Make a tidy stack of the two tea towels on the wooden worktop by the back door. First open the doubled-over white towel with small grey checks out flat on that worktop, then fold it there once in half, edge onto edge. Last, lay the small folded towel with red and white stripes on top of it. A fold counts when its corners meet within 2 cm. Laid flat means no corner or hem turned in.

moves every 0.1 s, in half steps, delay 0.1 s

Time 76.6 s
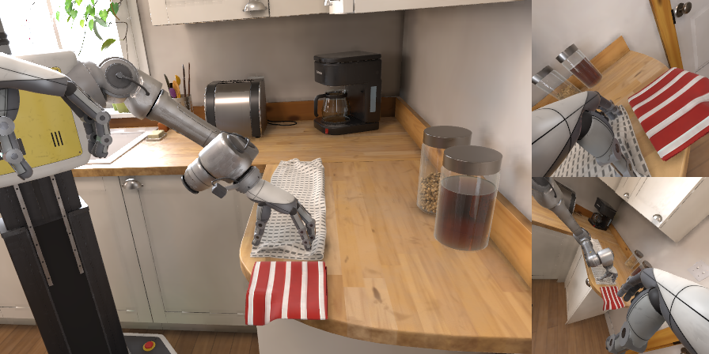C523 R432531366505600504578494562071t512507634i525595635m507595635r488595631e324489338 L501607430502600499401502516094t509505634i525394636m507394635r488392632e473584520

L496472501500514500500i500503500m500505501r500504500
L497484500500508500500t500502499m500501500r500503500
L497494500t500487501i499510501m500508500
Lt500501500i500501500m500501500r500500499
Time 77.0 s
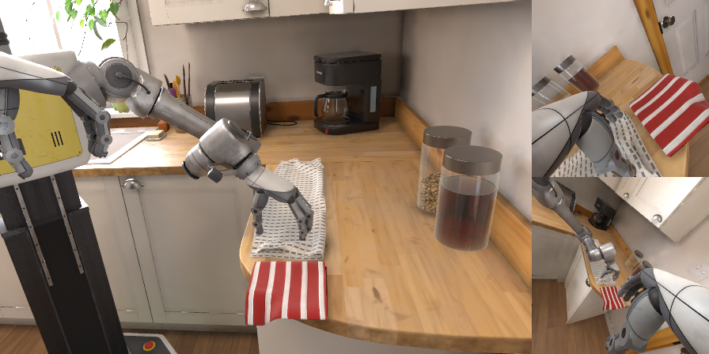C523 R432531366505600503578494562071t512507634i525595635m507595635r488595631e324489338 L501602430502600499403502525079t511497635i525402636m506401635r488400632e474582521

Lt500500499i500500499r500501500
R496498501 L497498500501500499500t499492500i500503500m500502500
L506498494498498493500t500502499i500499500m500499500
L514500486497496486500t500503499i500498500m500499500
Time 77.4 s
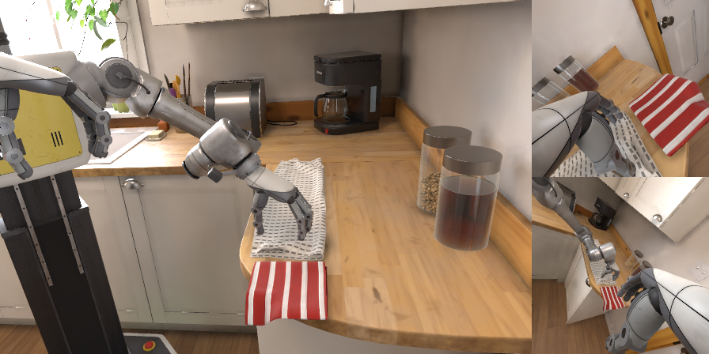C523 R431531366505600503578494562071t512507634i525595635m507595635r488595631e324489338 L501602430503600500403503525071t512491635i525405636m506403636r488401632e474582521

L521506478496496485500t499506499
L525512474496498485500
L520518480497498483500
L510520487497496483500
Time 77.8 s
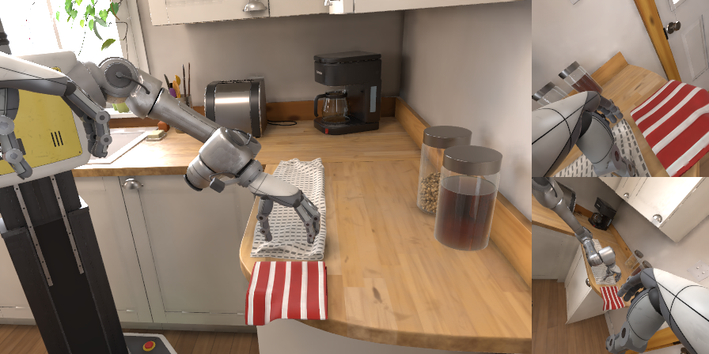C523 R431531366505600503578494562071t512507634i525595635m507595635r488595631e324489338 L507605425514599497404514522079t511497634i525401636m506401636r488401632e474584518

L500522494
L497522500499500496500e494504503
L497516503
L500510506
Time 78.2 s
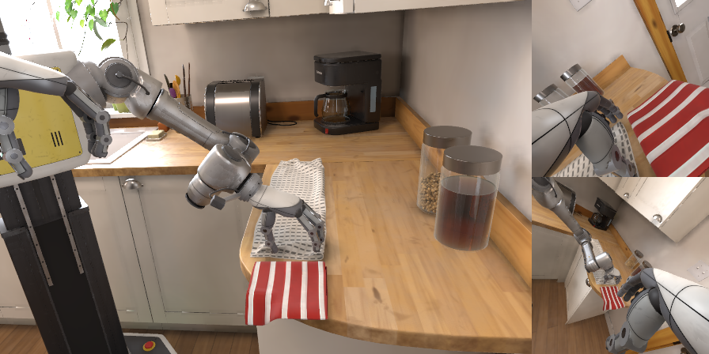C523 R431531366505600503578494562071t512507634i525595635m507595635r488595631e324488338 L508610424521598496404521521079t511497634i525401636m506401636r488401632e472585519

L499504510
L499498516
L499496518
L499494518
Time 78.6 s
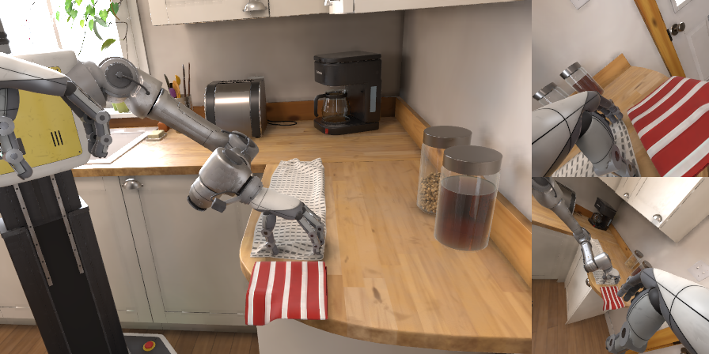C523 R431531366505600504578494562071t512507634i525595635m507595635r488595631e324488338 L509611427521598496404521521079t511497634i525401636m506401636r488401632e472585522

L500490517
L500488517
L500484514
L499480513
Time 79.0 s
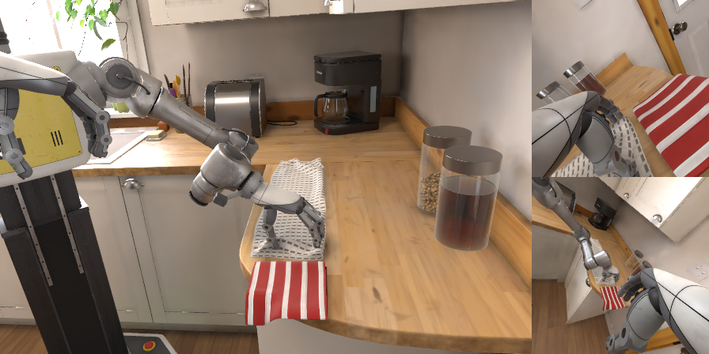C523 R431531366505600503578494562071t512507634i525595635m507595635r488595631e324488338 L509609430521598496405521521079t511497634i525401636m506401636r488401632e472583525

L497476509
L497472503
L497468497
L496466493e515488484
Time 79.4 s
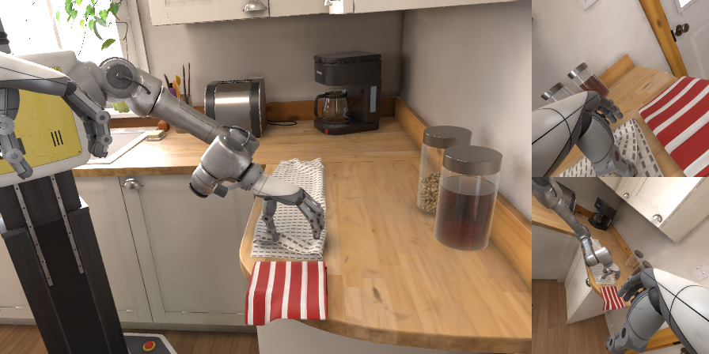C523 R431531366505600503578494562071t512507634i525595635m507595635r488595631e324488338 L509604431521598496404521521079t511497634i525401636m506401636r488401632e473582525

L493470490
L493474490
hold
hold
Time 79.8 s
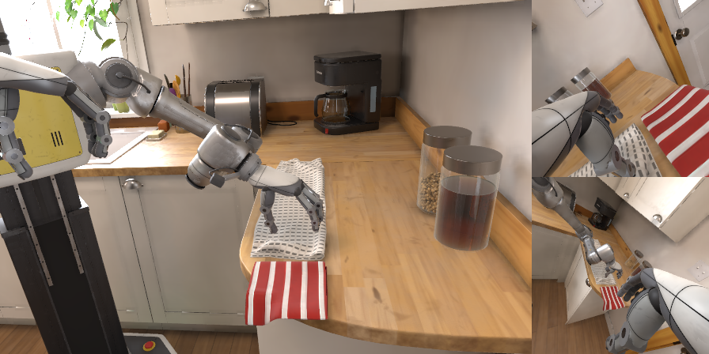C523 R431531366505600503578494562071t512507634i525595635m507595635r488595631e324489338 L508598429520598496404521521079t511497634i525401636m506401636r488401632e475580522

L497496500
hold
hold
hold
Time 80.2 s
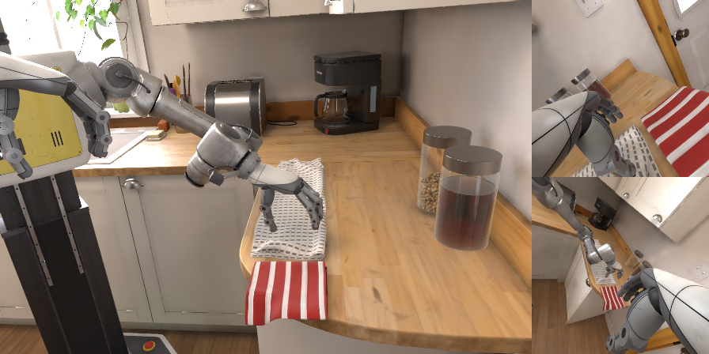C523 R431531366505600503578494562071t512507634i525595635m507595635r488595631e324489338 L508598429520598496404521521079t511497634i525401636m506401636r488401632e475580522

L493512490
L488526483
L488532480
L488534483
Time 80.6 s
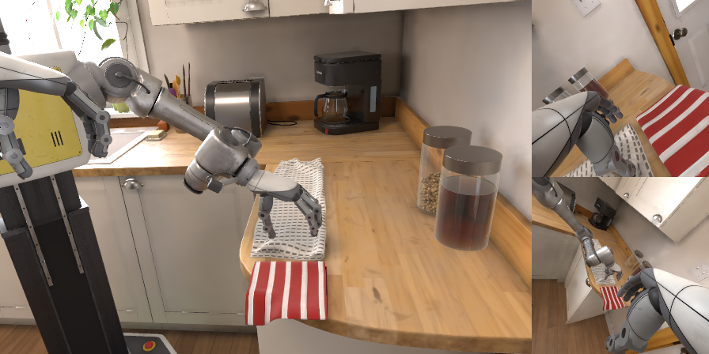C523 R431531366505600503578494562071t512507634i525595635m507595635r488595631e324489338 L507603426520598496404521521079t511497634i525401636m506401636r488401632e474583519

L491528492
L494522500
L499512510
L500502517
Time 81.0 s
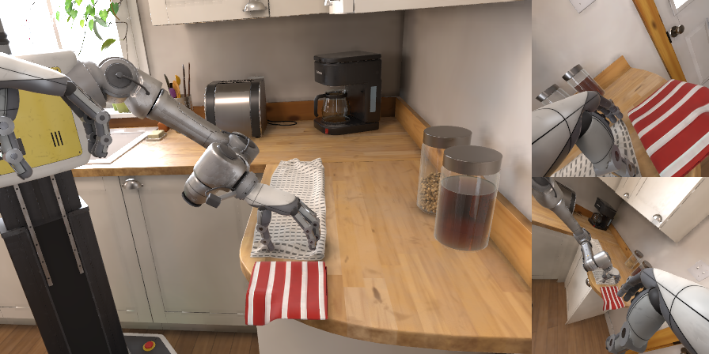C523 R431531366505600503578494562071t512507634i525595635m507595635r488595631e324489338 L506608426521598496404521521079t511497634i525401636m506401636r488401632e472585520

L500494523e503490520
L499494524e505488521
L500494523
L500496520
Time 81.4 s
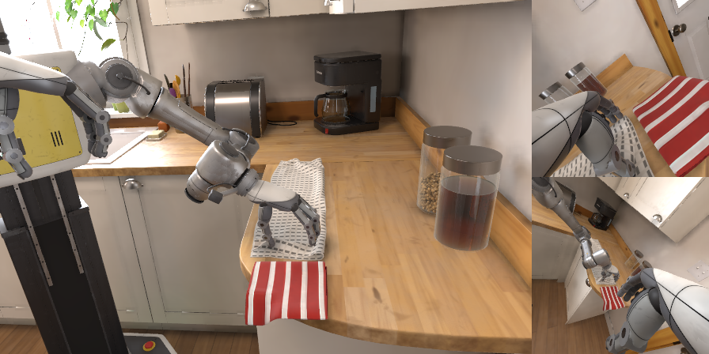C523 R431531366505600503578494562071t512507634i525595635m507595635r488595631e324489338 L507608430521598496404521521079t511497634i525401636m506401636r488401632e472583525

L499500516
L499504510
L499508507
L497508503
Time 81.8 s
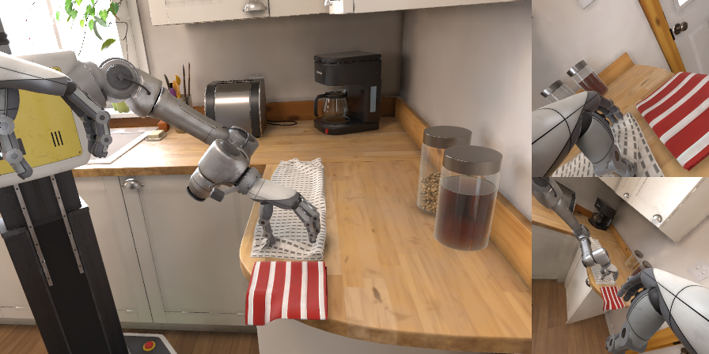C523 R431531366505600503578494562071t512507634i525595635m507595635r488595631e324489338 L507609433520598496404521521079t511497634i525401636m506401636r488401632e471583527

L496508499
L497506494
L497502492
L496498487
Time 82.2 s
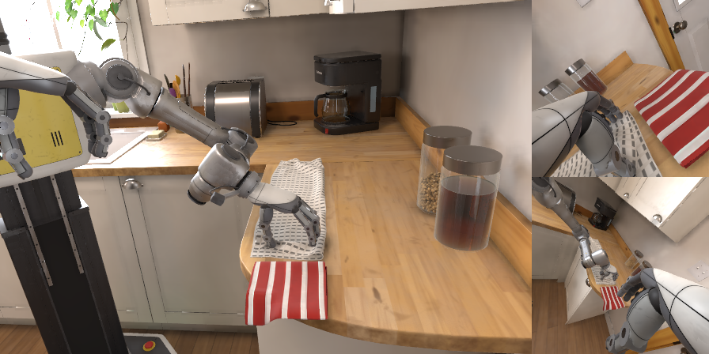C523 R431531366505600503578494562071t512507634i525595635m507595635r488595631e324489338 L507611431520598496404521521079t511497634i525401636m506401636r488401632e471584526

L496498485
L495496482
L496492485
L496488490
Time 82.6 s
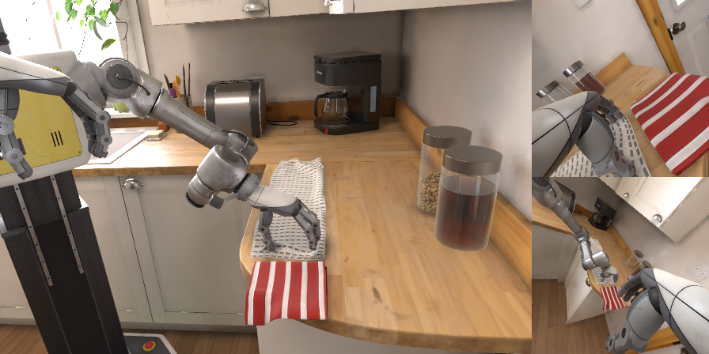C523 R431531366505600503578494562071t512507634i525595635m507595635r488595631e324489338 L507610428520598496404521521079t511497634i525401636m506401636r488401632e471585523

L496478493
L496468493
L498460493
L501460496e518482484
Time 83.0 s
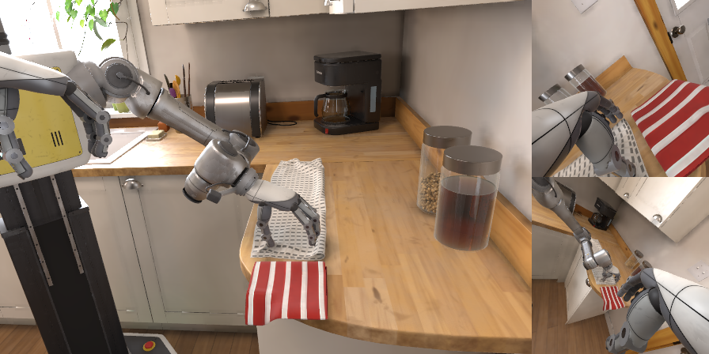C523 R431531366505600503578494562071t512507634i525595635m507595635r488595631e324489338 L507603426520598496404521521079t511497634i525401636m506401636r488401632e473584520

L503462497
L501470499
L499480499
hold
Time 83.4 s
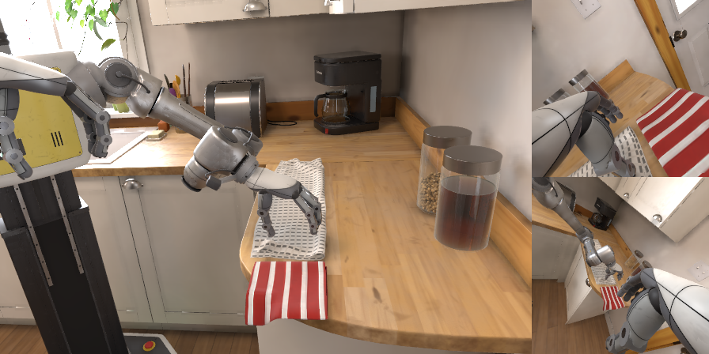C523 R431531366505600503578494562071t512507634i525595635m507595635r488595631e324489338 L507598426521598496404521521079t511497634i525401636m506401636r488401632e476581518

hold
hold
L496500504501506501500t501497500i500503500m500503500r500503500
L492500509501514501500t501493500i500506500m500507500r500506500
L486500512501524504500t502490500i500509500m500510500r500509500
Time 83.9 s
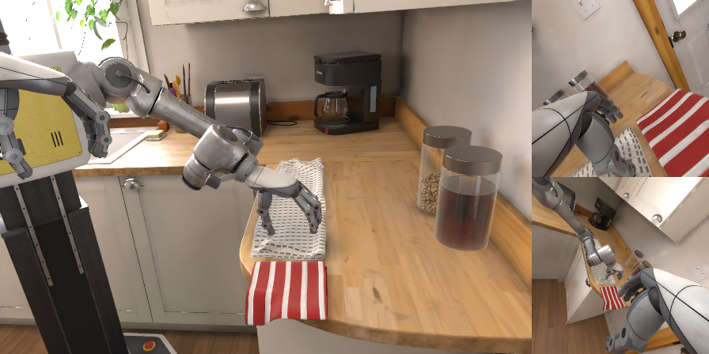C523 R431531366505600504578494562071t512507634i525595635m507595635r488595631e324489338 L507599426520598496406520526073t511494634i525404636m506404636r488404632e476580520

L483500514503532506500t502489500i500510500m500511500r500510500
L483500517504536504500t502489500i500511500m500511500r500511500
L482502519504538504500t502490500i500511500m500511500r500511500
L480502517503538506500t501492500i500505500m500505500r500505500e505460555
